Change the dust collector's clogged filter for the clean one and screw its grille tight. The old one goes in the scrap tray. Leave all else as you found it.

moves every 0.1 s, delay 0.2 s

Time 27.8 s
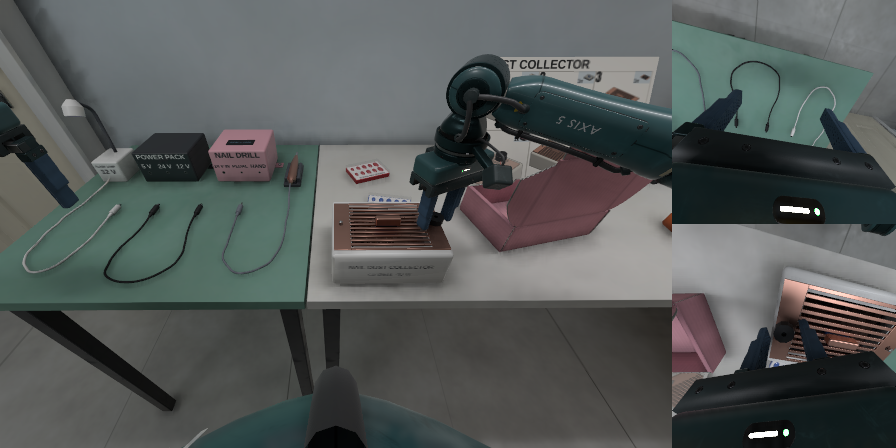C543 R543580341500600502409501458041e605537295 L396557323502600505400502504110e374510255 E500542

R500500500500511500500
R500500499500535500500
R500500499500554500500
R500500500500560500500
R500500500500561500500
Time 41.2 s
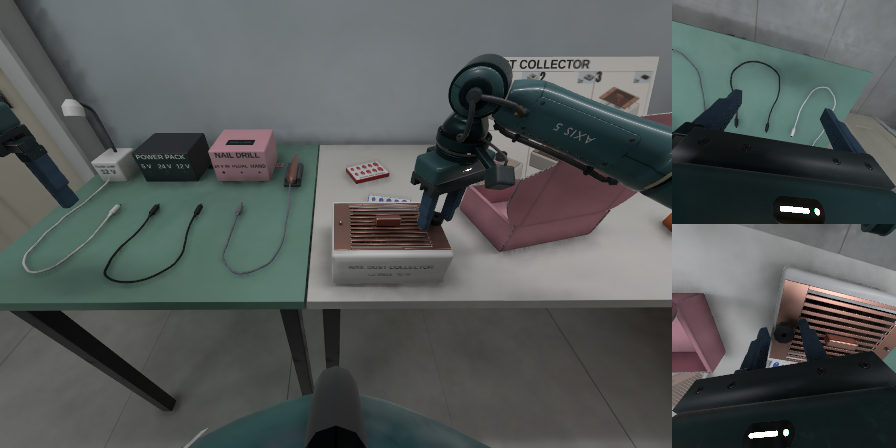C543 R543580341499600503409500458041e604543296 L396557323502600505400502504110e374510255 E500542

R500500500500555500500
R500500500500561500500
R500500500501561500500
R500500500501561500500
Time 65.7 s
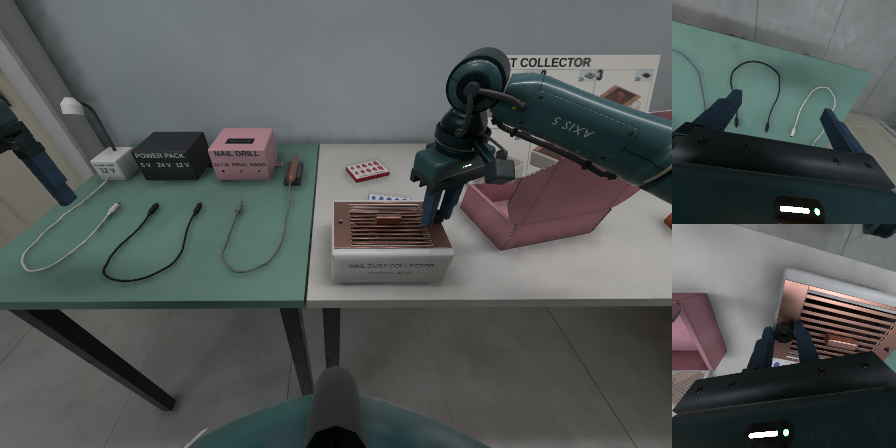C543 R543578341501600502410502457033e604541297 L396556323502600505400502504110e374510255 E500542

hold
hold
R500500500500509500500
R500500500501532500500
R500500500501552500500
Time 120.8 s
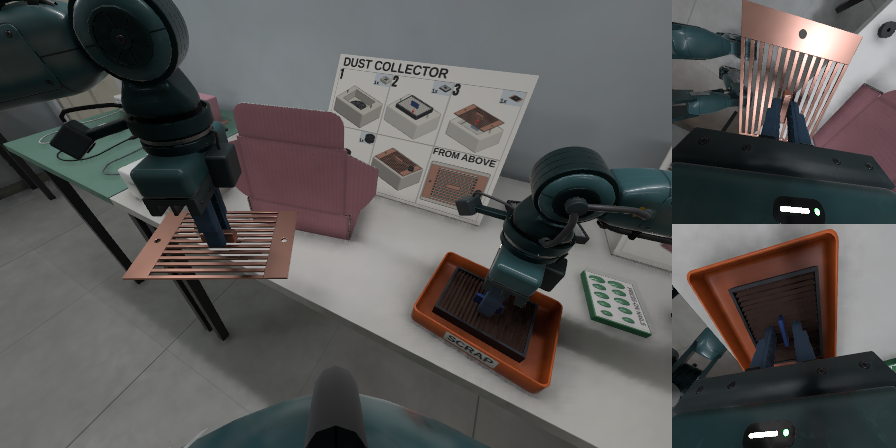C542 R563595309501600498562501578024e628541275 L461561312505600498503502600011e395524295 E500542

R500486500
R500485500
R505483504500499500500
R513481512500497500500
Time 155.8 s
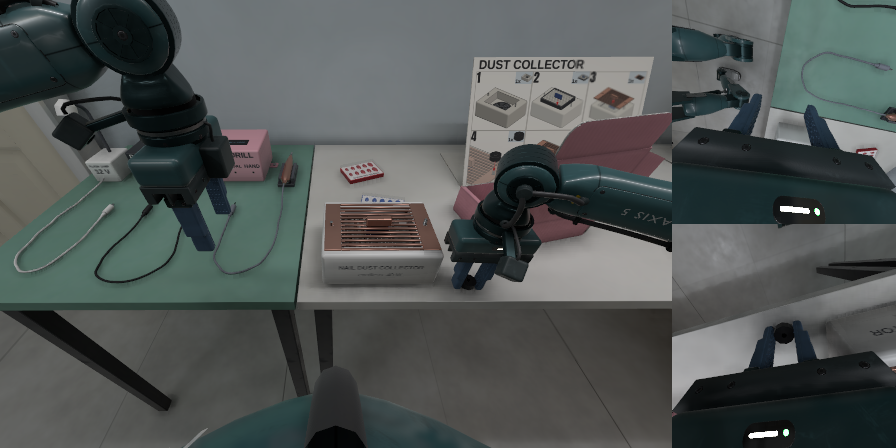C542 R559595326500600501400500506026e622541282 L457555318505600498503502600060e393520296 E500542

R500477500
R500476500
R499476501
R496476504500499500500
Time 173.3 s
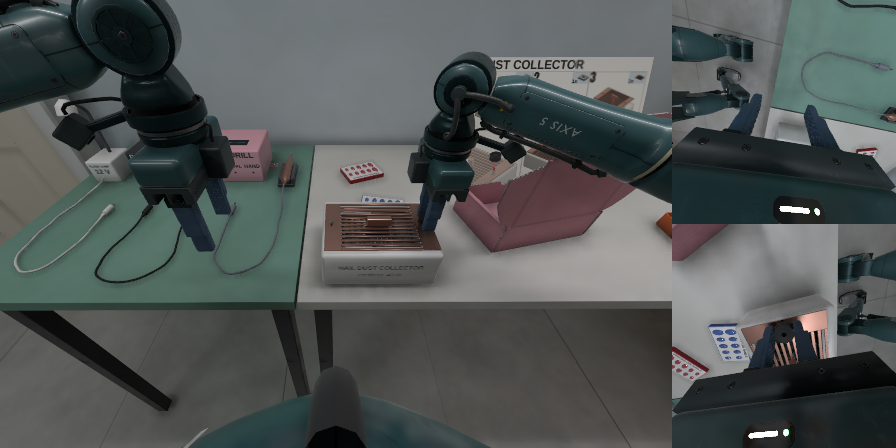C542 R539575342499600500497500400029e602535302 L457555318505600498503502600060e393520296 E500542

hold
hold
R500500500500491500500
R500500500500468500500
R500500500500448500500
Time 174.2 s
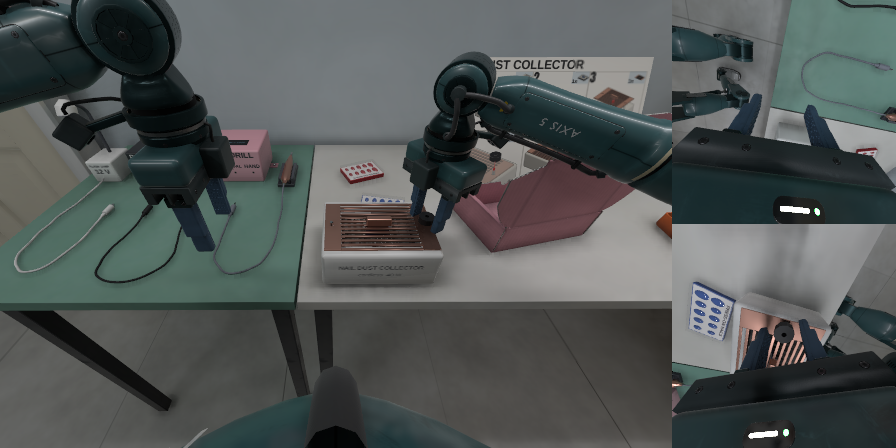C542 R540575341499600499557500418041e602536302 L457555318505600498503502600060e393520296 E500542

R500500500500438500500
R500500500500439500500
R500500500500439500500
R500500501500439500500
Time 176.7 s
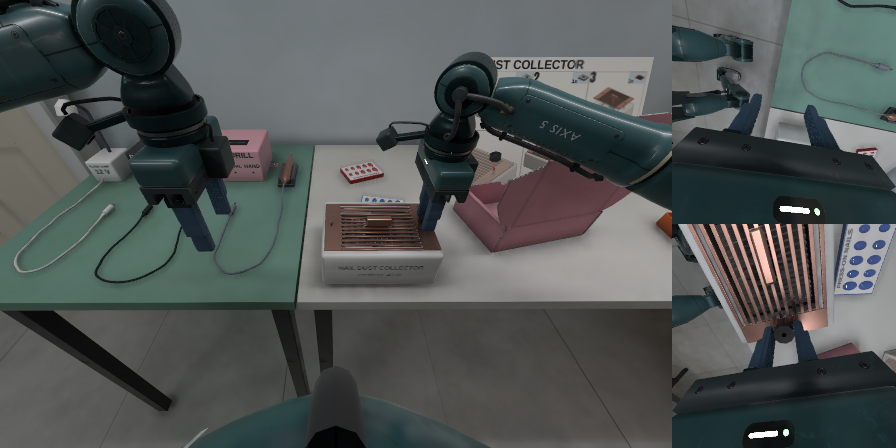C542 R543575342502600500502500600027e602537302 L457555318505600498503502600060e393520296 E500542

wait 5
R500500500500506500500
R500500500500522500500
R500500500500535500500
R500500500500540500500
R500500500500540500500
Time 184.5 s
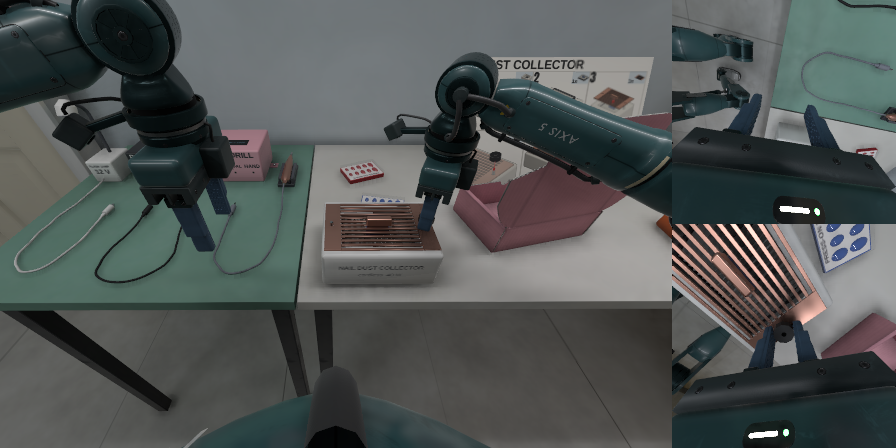C542 R544575341501600500550500587026e602539302 L457555318505600498503502600060e393520296 E500542

R500500500500541500500
R500500500501541500500
R500500500501541500500
R500500500500541500500
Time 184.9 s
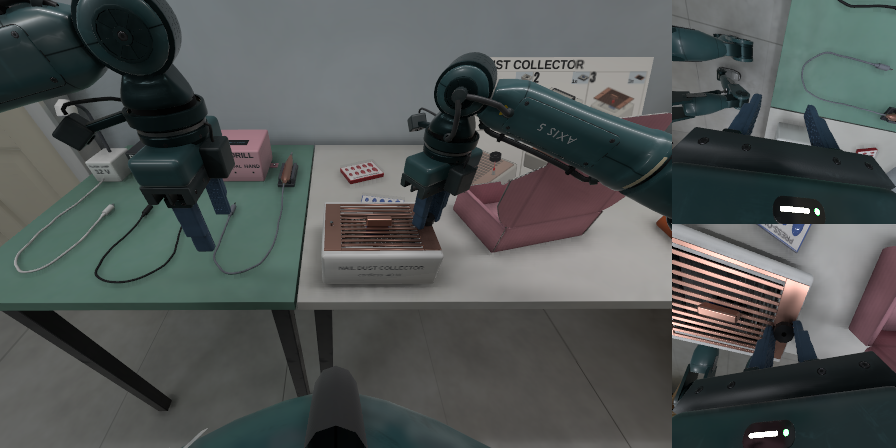C542 R543575340501600499590500543026e602539302 L457555318505600498503502600060e393520296 E500542

R500500500500541500500
R500500500500540500500
R500500500500540500500
R500500500500541500500
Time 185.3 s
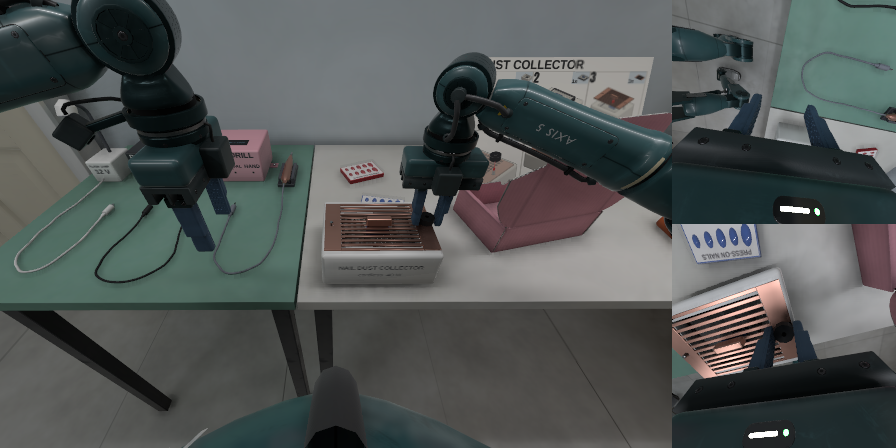C542 R541575340500600499599500484026e602540302 L457555318505600498503502600060e393520296 E500542

R500500500500541500500
R500500500500541500500
R500500500500541500500
R500500500500541500500
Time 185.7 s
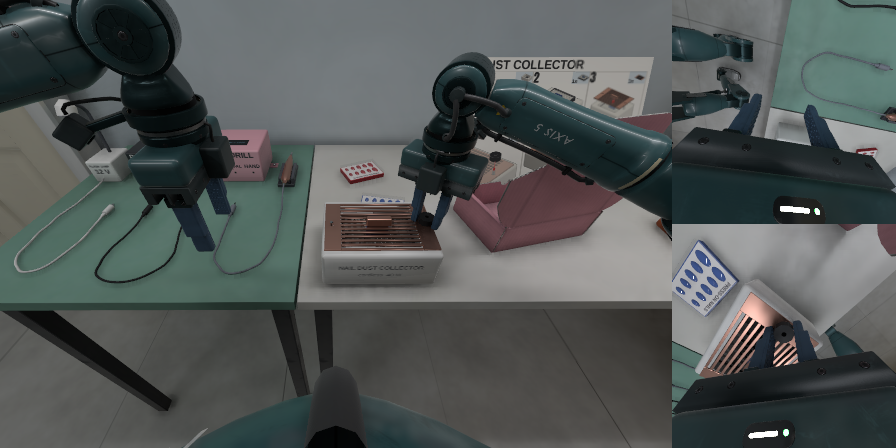C542 R540575340500600499568500426026e601540302 L457555318505600498503502600060e393520296 E500542

R500500500500541500500
R500500500500541500500
R500500500500535500500
R500500500500519500500
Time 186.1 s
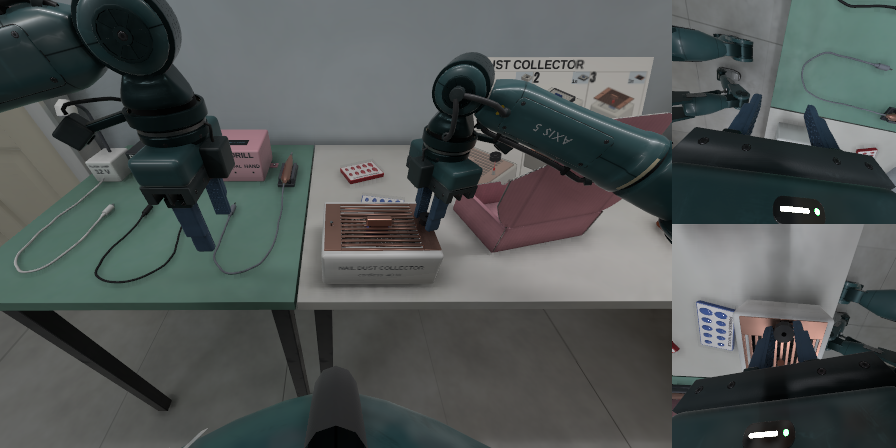C542 R539575341499600499522500402026e601540302 L457555318505600498503502600060e393520296 E500542

hold
hold
R500500500500500500515
hold
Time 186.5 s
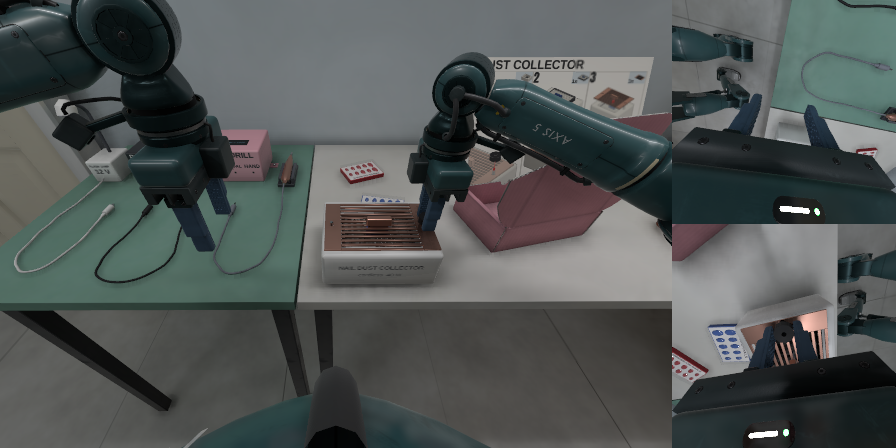C542 R539575342499600500497500400026e601541303 L457555318505600498503502600060e393520296 E500542

hold
hold
hold
hold
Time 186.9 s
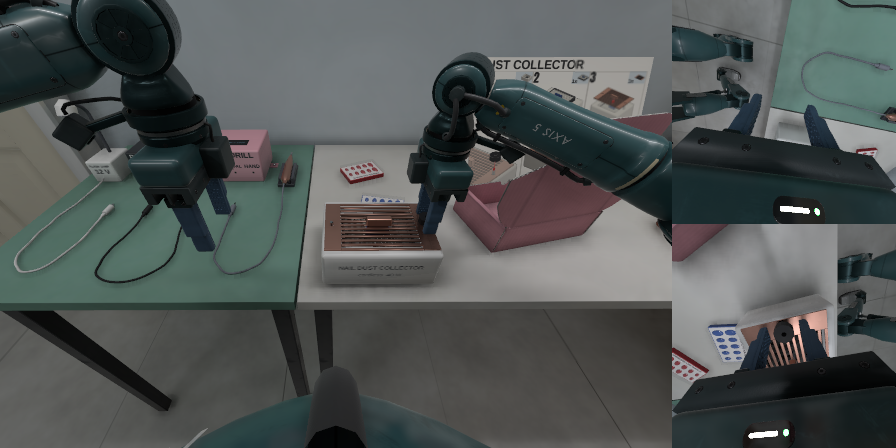C542 R539575342499600500497500400041e601541303 L457555318505600498503502600060e393520296 E500542

R500500500500491500500
R500500500500468500500
R500500500500448500500
R501500500500440500500
R501500500500438500500
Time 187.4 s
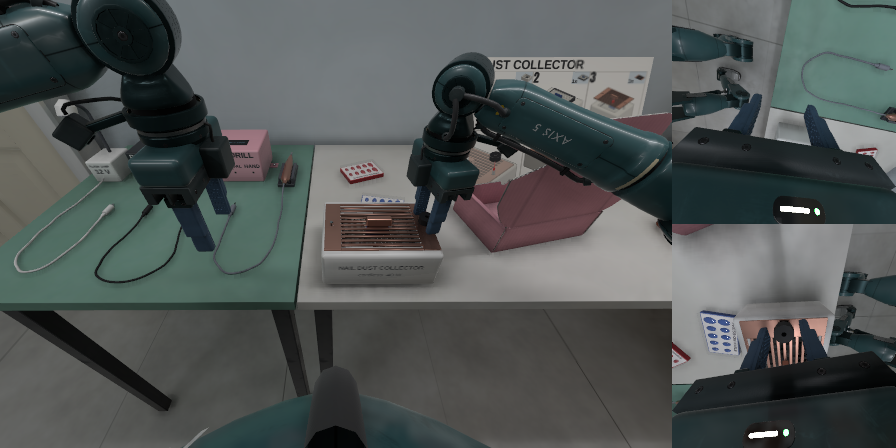C542 R539575341499600499527499404041e601541303 L457555318505600498503502600060e393520296 E500542

R500500501500439500500
R500500501500438500500
R500500500500438500500
R500500499500439500500
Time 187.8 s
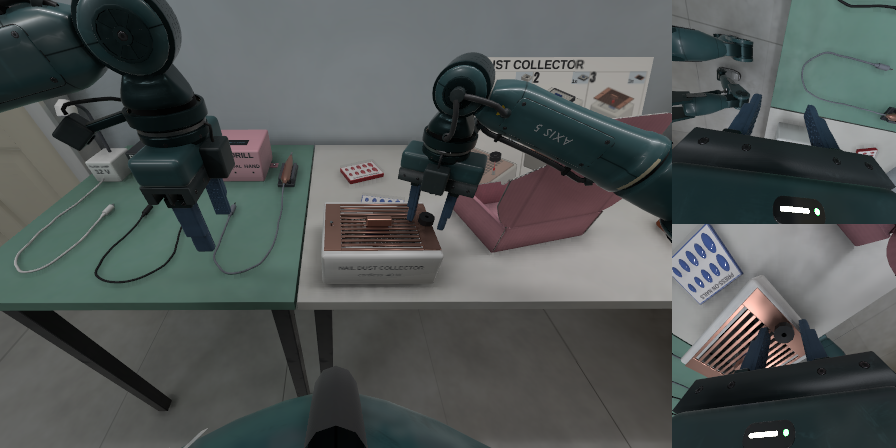C542 R541575340500600499592499461041e601540302 L457555318505600498503502600060e393520296 E500542

R500500500500439500500
R500500500500439500500
R500500500500439500500
R500500500500439500500
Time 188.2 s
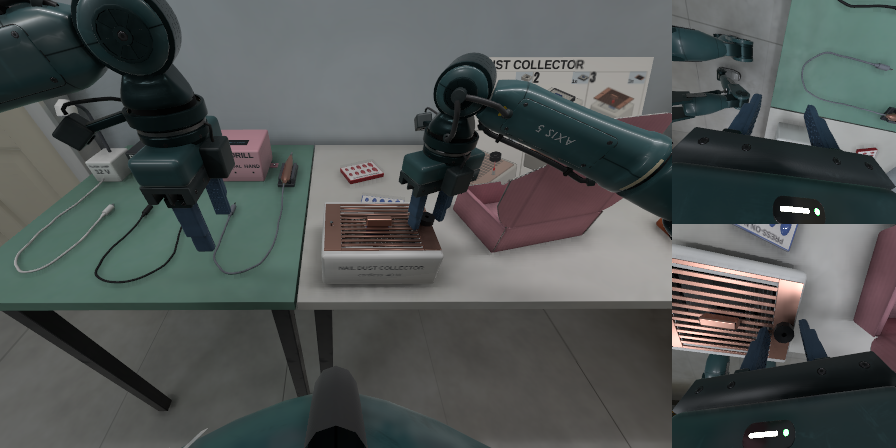C542 R543575340501600499588499548041e602540302 L457555318505600498503502600060e393520296 E500542

R500500500500438500500
R500500500500448500500
R500500500500471500500
R500500500500491500500
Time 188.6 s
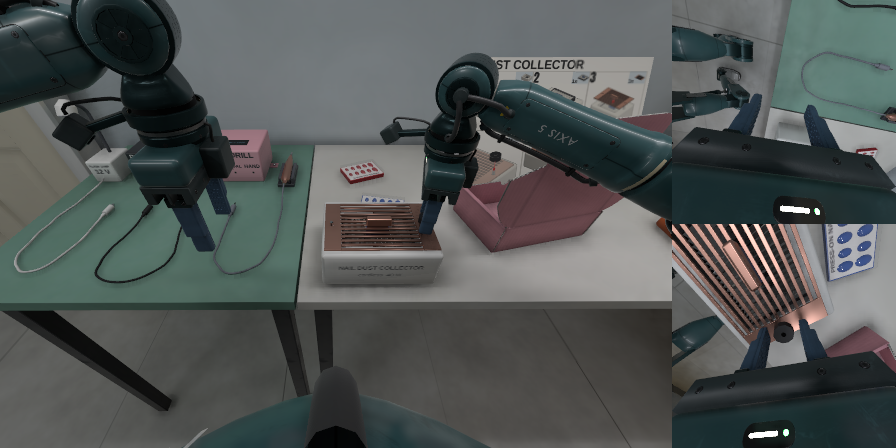C542 R544575342501600500518499598041e602540302 L457555318505600498503502600060e393520296 E500542

R499500500
hold
hold
hold
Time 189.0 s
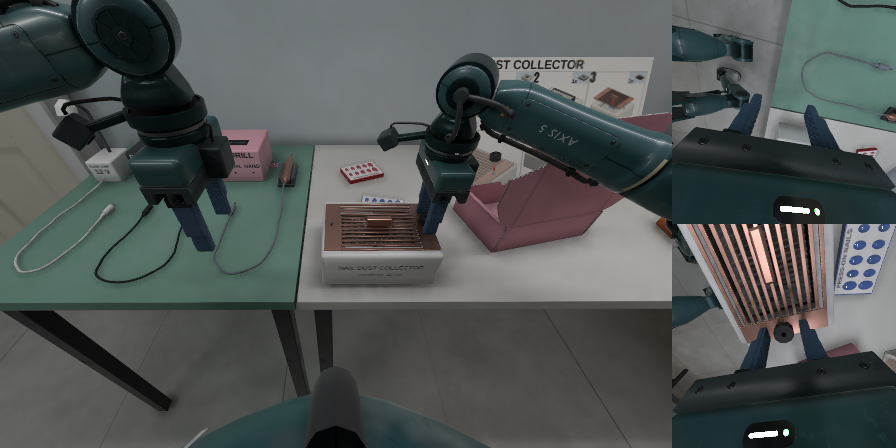C542 R544575342501600501503499600041e602540302 L457555318505600498503502600060e393520296 E500542

R500500500500500500496
hold
R500500500500500500496
hold
R500500500500500500496
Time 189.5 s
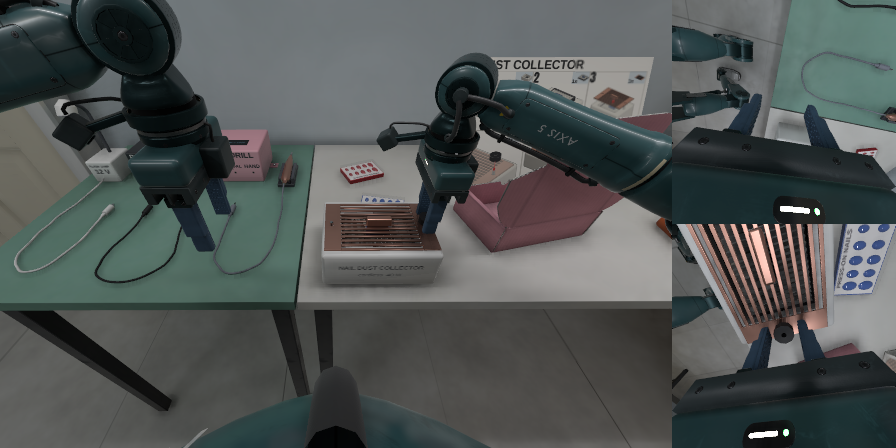C542 R543575342501600501503499600033e602540302 L457555318505600498503502600060e393520296 E500542

hold
R500500500500500500496
hold
R500500500500500500496
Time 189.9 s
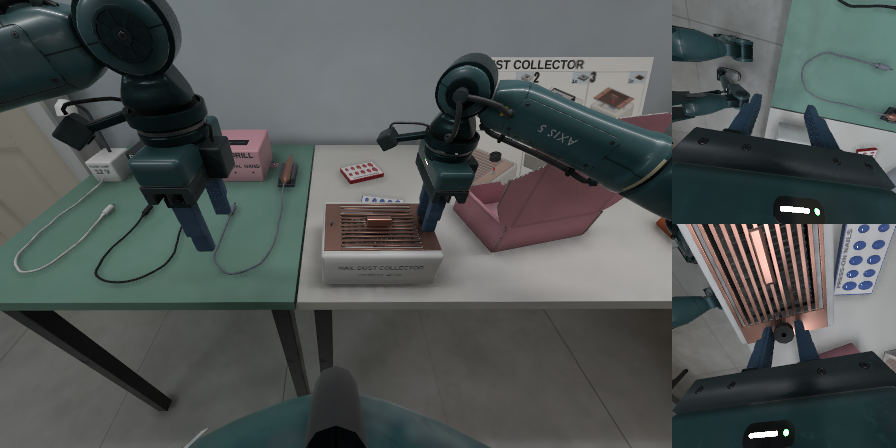C542 R543575342501600501503499600027e602540302 L457555318505600498503502600060e393520296 E500542

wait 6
R500500500500506500500
R500500500500521500500
R500500501500535500500
R500500501500540500500
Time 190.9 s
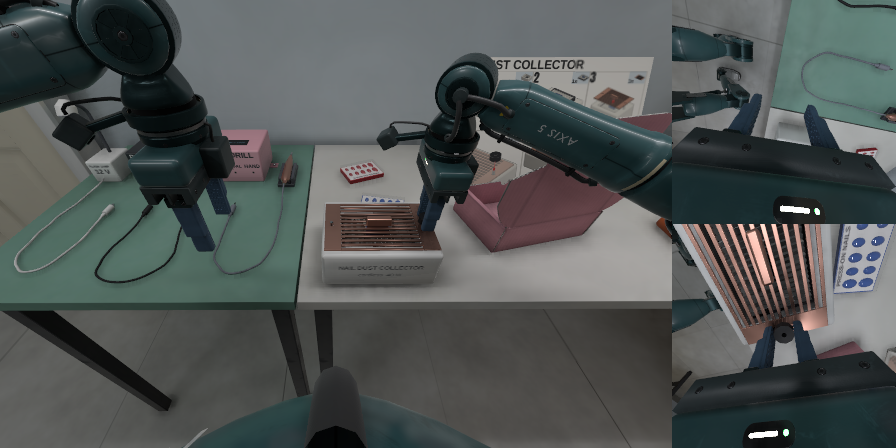C542 R543575342501600500510499600026e602540302 L457555318505600498503502600060e393520296 E500542

R500500500501541500500
R500500500501541500500
R500500500500541500500
R501500500500541500500
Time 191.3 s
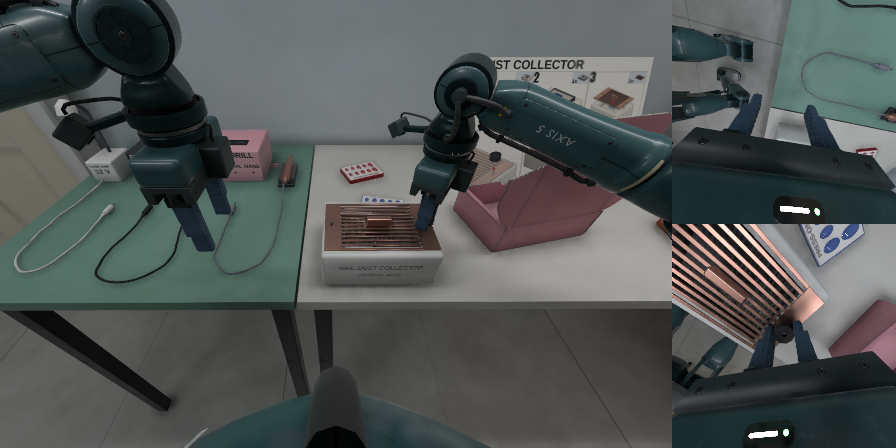C542 R543575341501600500563499578026e602540302 L457555318505600498503502600060e393520296 E500542

R501500500500540500500
R500500500500541500500
R500500500500541500500
R500500500500541500500
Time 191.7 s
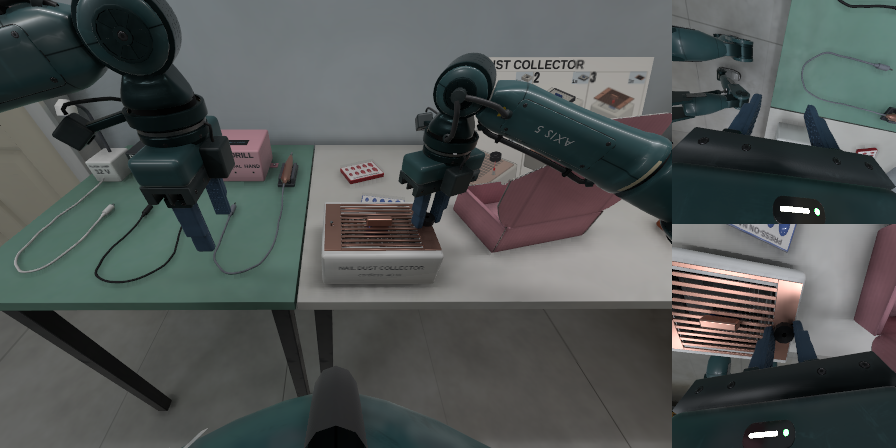C542 R542575340501600499596499529026e601541302 L457555318505600498503502600060e393520296 E500542

R500500500500541500500
R500500500500541500500
R500500500500540500500
R500500500500540500500
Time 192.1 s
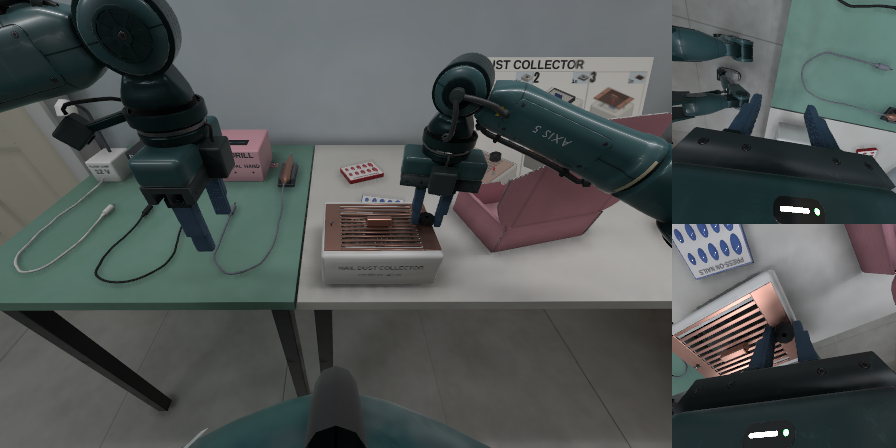C542 R541575340500600499595499470026e601541302 L457555318505600498503502600060e393520296 E500542

R500500500500541500500
R500500500500541500500
R500500500500541500500
R500500500500541500500
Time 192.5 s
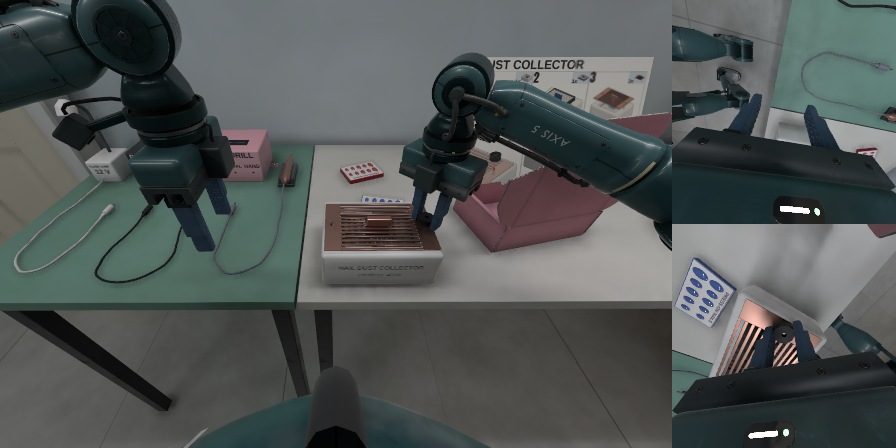C542 R540575341500600499562499421026e601542303 L457555318505600498503502600060e393520296 E500542

R500500500500541500500
R500500500500534500500
R500500500500519500500
hold
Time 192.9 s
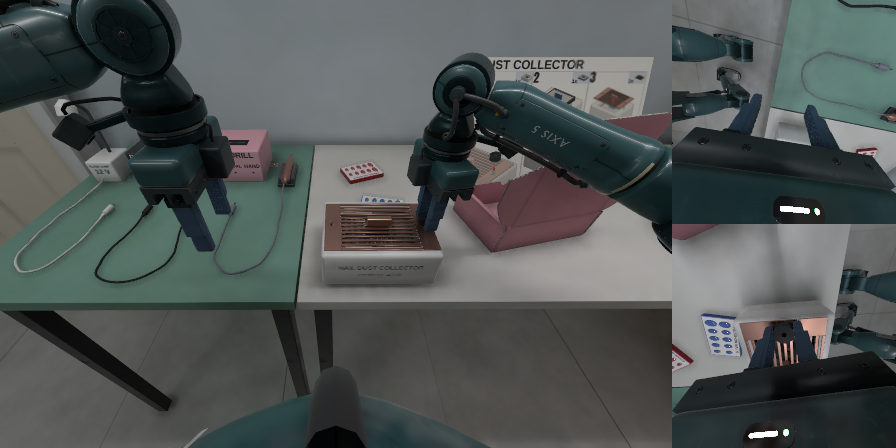C542 R539575342499600499508499400026e601542303 L457555318505600498503502600060e393520296 E500542

hold
R500500500500500500515
hold
hold
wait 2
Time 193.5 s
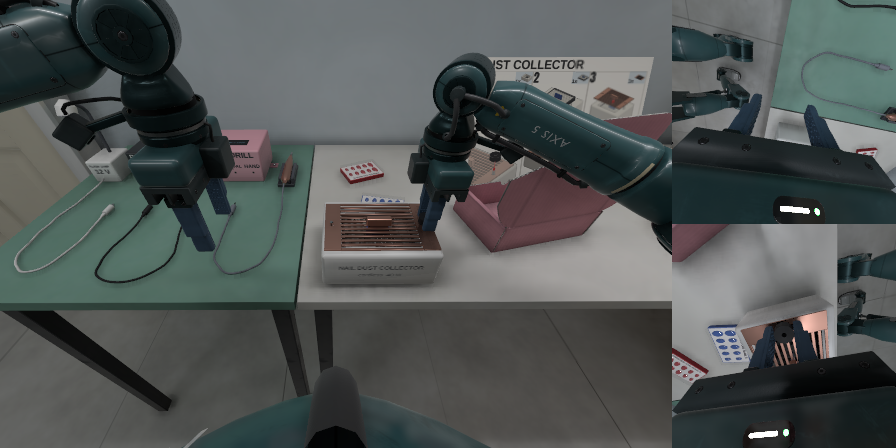C542 R539575342499600499497499400026e601542303 L457555318505600498503502600060e393520296 E500542

hold
hold
hold
hold
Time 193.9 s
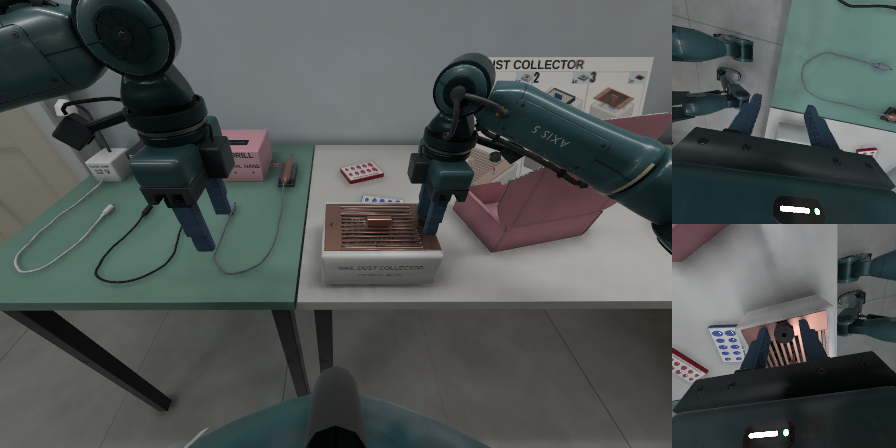C542 R539575342499600499497499400041e601542303 L457555318505600498503502600060e393520296 E500542

R500500500500491500500
R500500500500468500500
R500500500500448500500
R500500500500440500500
R500500500500438500500
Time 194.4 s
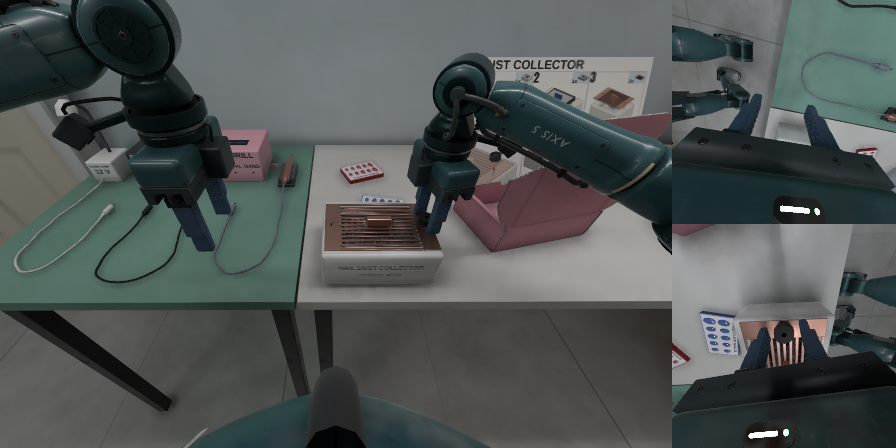C542 R539575341499600499527499404041e601542303 L457555318505600498503502600060e393520296 E500542

R500500500500439500500
R500500500500439500500
R500500500500439500500
R500500500500438500500
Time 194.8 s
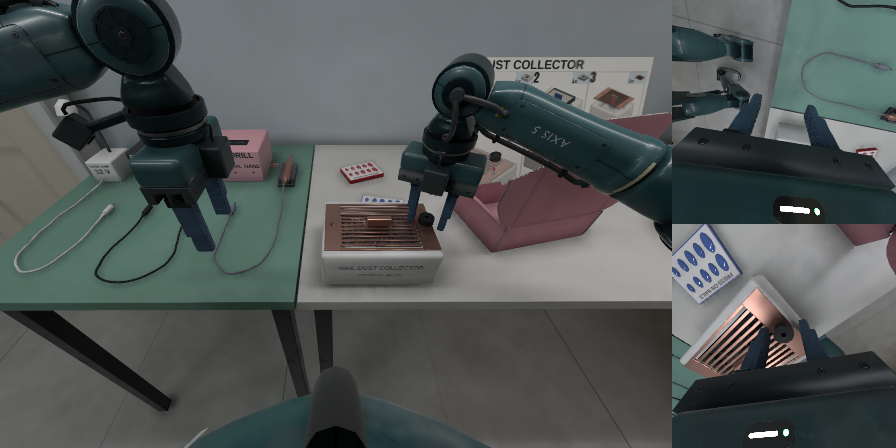C542 R541575340500600499592499461041e601542303 L457555318505600498503502600060e393520296 E500542

R500500500500438500500
R500500501500439500500
R499500501500439500500
R499500500500439500500
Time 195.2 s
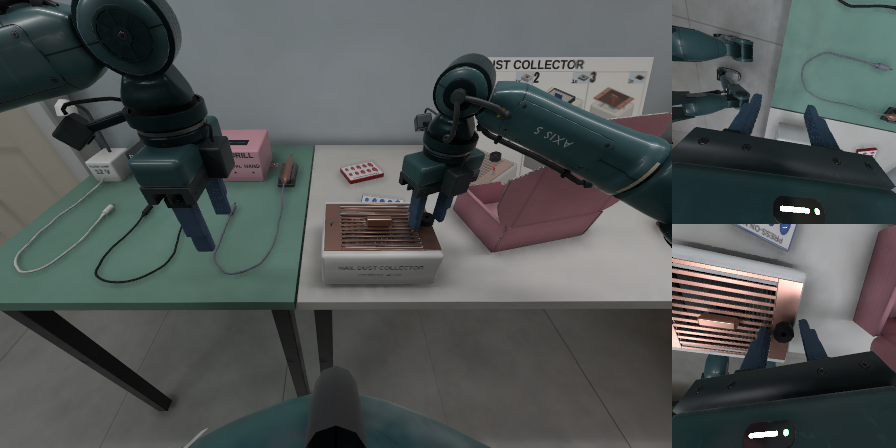C542 R543575340502600499588499548041e601541302 L457555318505600498503502600060e393520296 E500542

R500500499500438500500
R501500500500447500500
R500500500500471500500
R500500500500491500500
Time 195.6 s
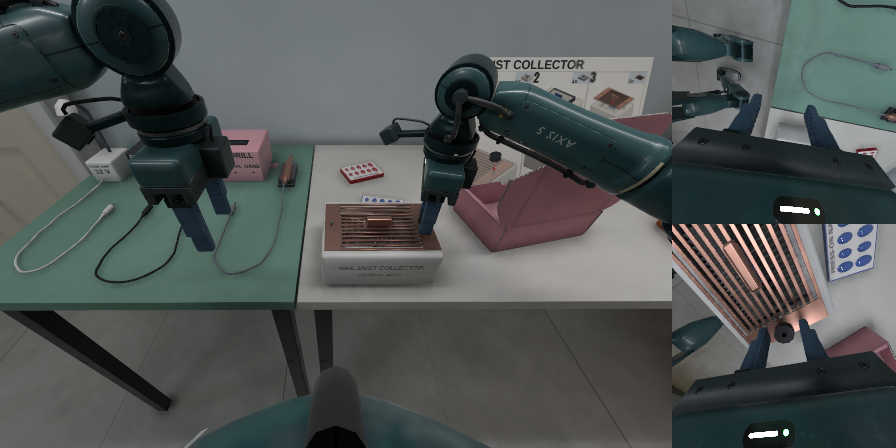C542 R544575342502600501518499598041e602541302 L457555318505600498503502600060e393520296 E500542

hold
R500500501
hold
hold
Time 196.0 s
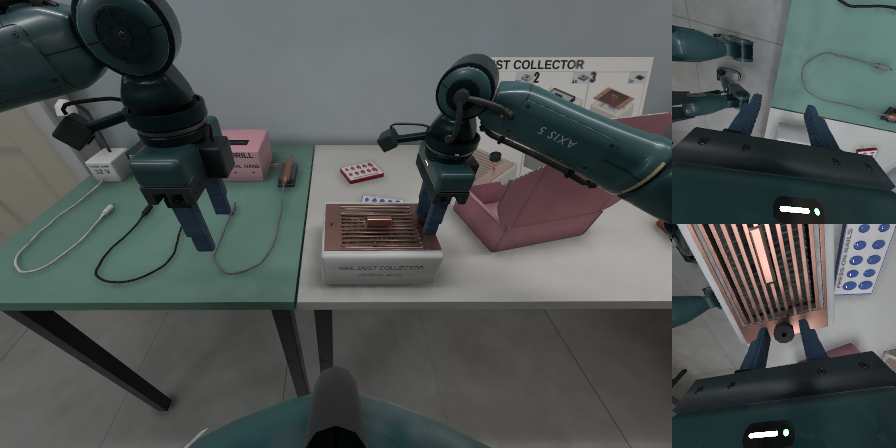C542 R544575342501600501503499600041e602541302 L457555318505600498503502600060e393520296 E500542

hold
R500500500500500500496
hold
R500500500500500500496
hold
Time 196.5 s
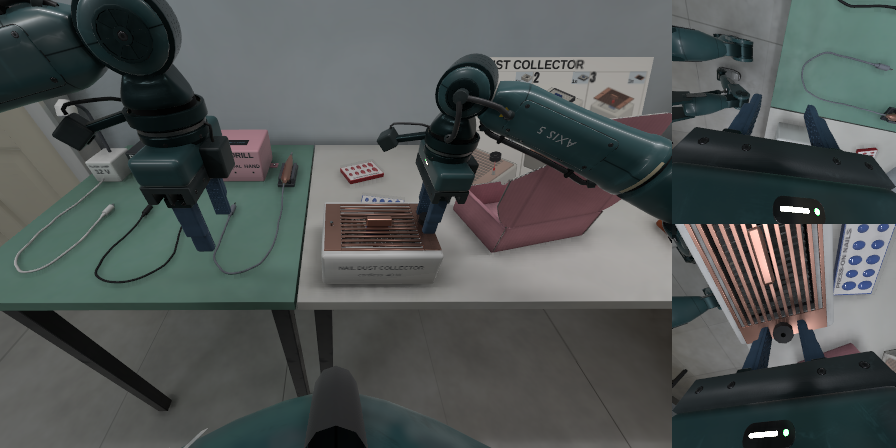C542 R544575343501600501503499600037e602541302 L457555318505600498503502600060e393520296 E500542

R500500500500500500496
hold
R500500500500500500496
hold
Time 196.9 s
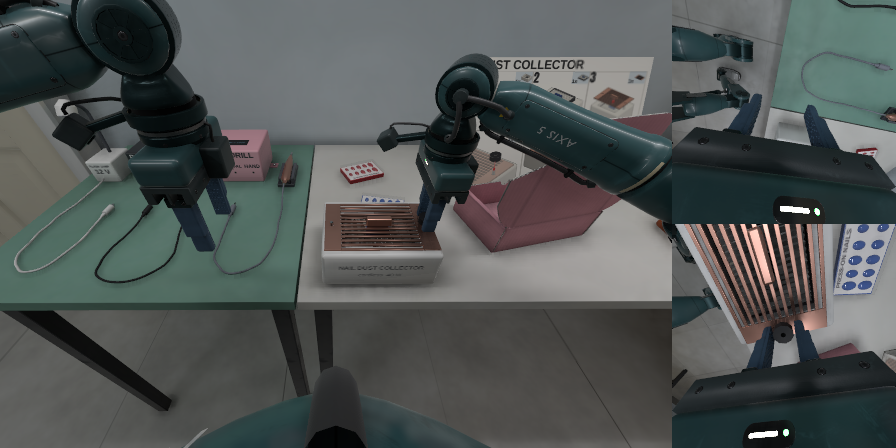C542 R544575343501600501503499600029e602541302 L457555318505600498503502600060e393520296 E500542

R500500501500500500496
hold
R500500500
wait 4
R500500500500506500500
R500500500500522500500
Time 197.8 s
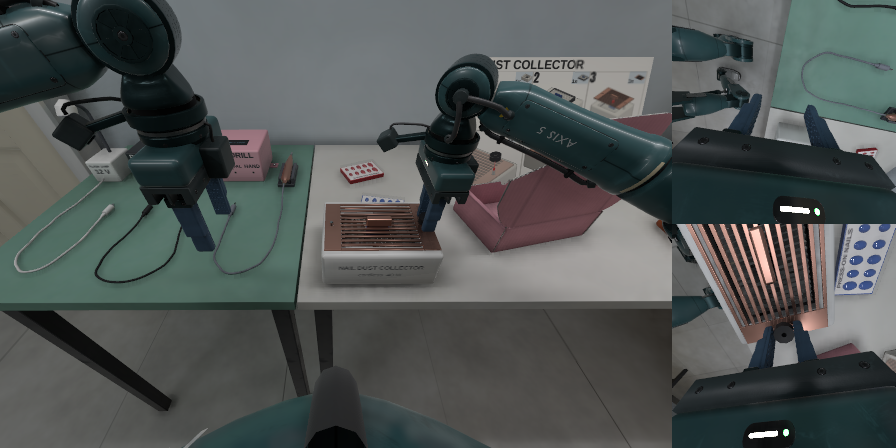C542 R544575342501600501503499600026e602541302 L457555318505600498503502600060e393520296 E500542

R500500500501535500500
R500500500501540500500
R500500500500541500500
R500500500500541500500
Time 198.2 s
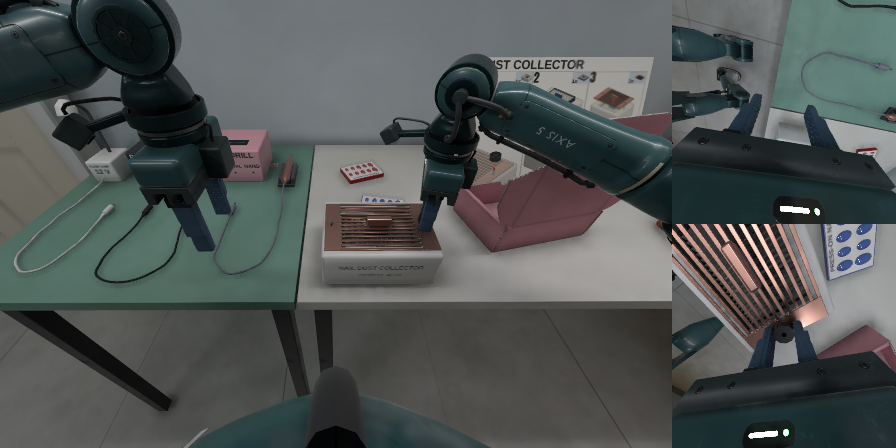C542 R544575341502600501537499593026e602541302 L457555318505600498503502600060e393520296 E500542

R500500500500541500500
R500500500500541500500
R500500500500541500500
R500500500500541500500
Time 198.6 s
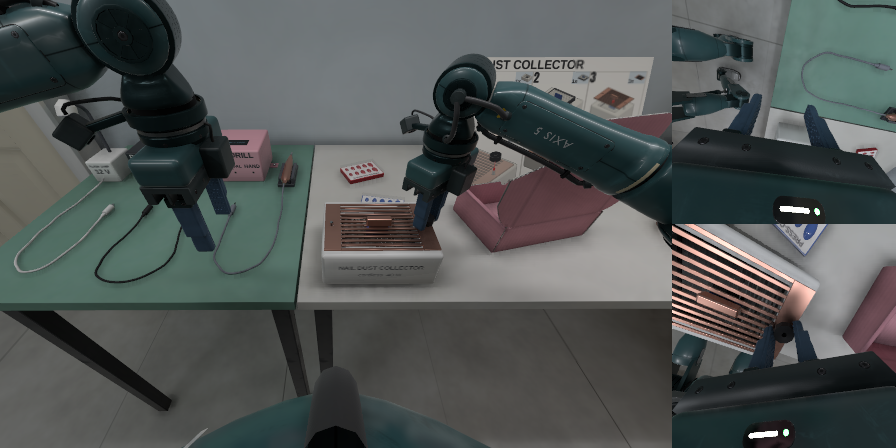C542 R543575340502600500583499556026e601542302 L457555318505600498503502600060e393520296 E500542

R500500500500540500500
R500500500500540500500
R500500500500541500500
R500500500501541500500
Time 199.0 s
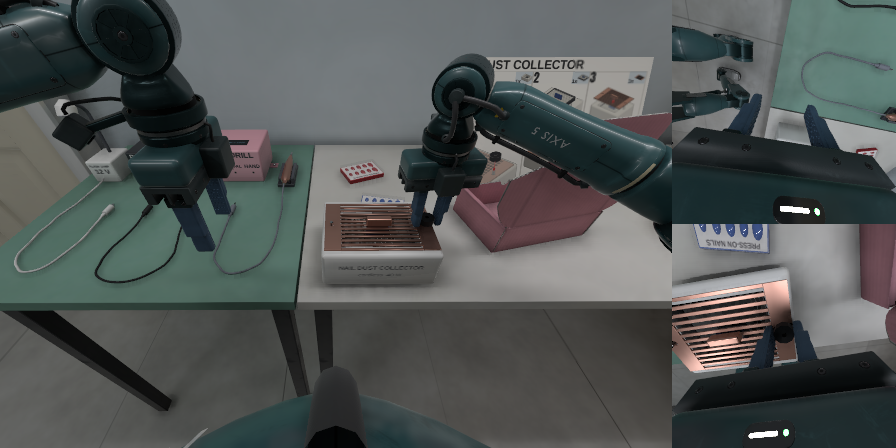C542 R541575340501600499600499499026e601542303 L457555318505600498503502600060e393520296 E500542

R500500500501541500500
R500500500500541500500
R500500500500540500500
R500500500500540500500
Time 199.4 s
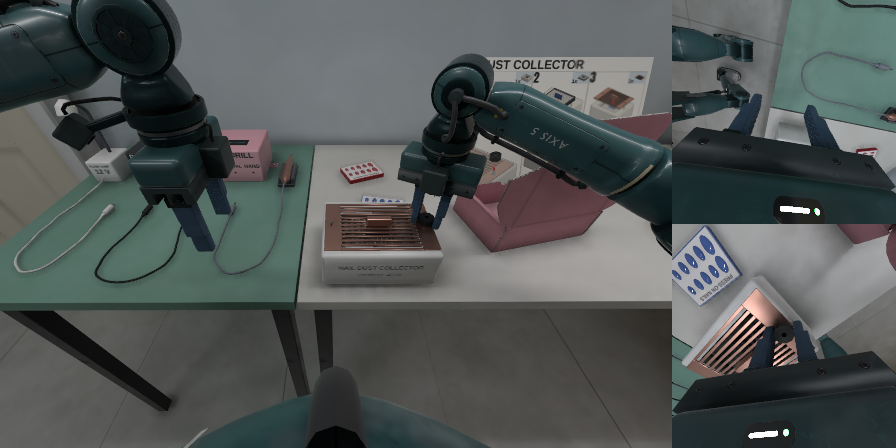C542 R540575340500600499582499443026e600542303 L457555318505600498503502600060e393520296 E500542

R500500500500541500500
R500500500500541500500
R500500500500541500500
R500500500500534500500
